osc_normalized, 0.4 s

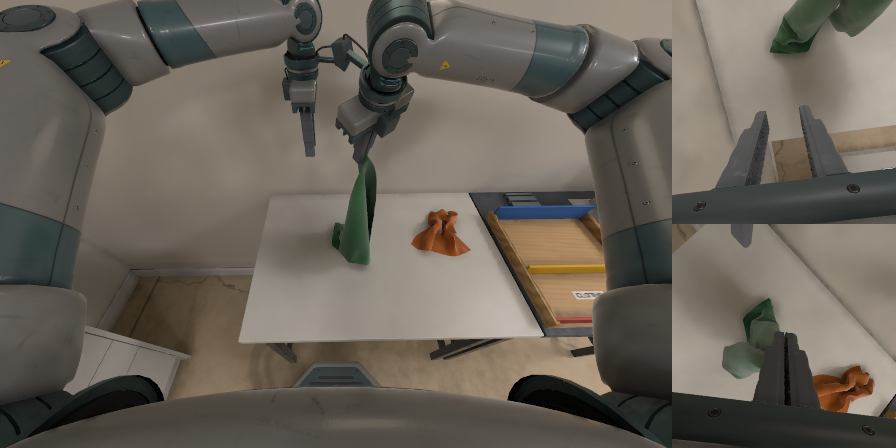R 572 -56 403, 37 7 -93, 58 -80 17, 2. L 658 66 371, 0 0 -100, -100 -2 0, 36. Base. Head 0 52. Camera 132 0 715, 61 0 -79, 0 -100 0

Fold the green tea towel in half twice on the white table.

[0.018, 0.020, 0.070, 0.109, -0.096, -0.158, 0.99, 0.004, 0.055, 0.019, 0.000, 0.000, 0.000, 0.44, 0.000, 0.000, 0.000, 0.000, 0.000]
